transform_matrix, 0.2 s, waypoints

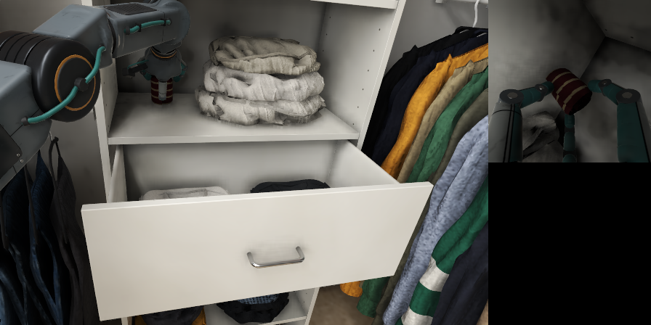R 406 745 286, -1 69 -72, 6 72 69, 64, tips 0 -36 146, 35 20 147, -37 21 147. Camera 372 -156 545, 27 84 -48, 96 -25 10
matrix: -0.998 0.056 -0.005 0.406 0.037 0.719 0.694 0.745 0.043 0.693 -0.720 0.286; gripper: 0.064; thumb: 0.000 -0.036 0.146; index: 0.035 0.020 0.147; middle: -0.037 0.021 0.147

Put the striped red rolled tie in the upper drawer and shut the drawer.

matrix: -0.998 0.056 -0.006 0.406 0.037 0.719 0.694 0.745 0.043 0.693 -0.720 0.286; gripper: 0.045; thumb: 0.000 -0.027 0.143; index: 0.021 0.012 0.143; middle: -0.021 0.012 0.143
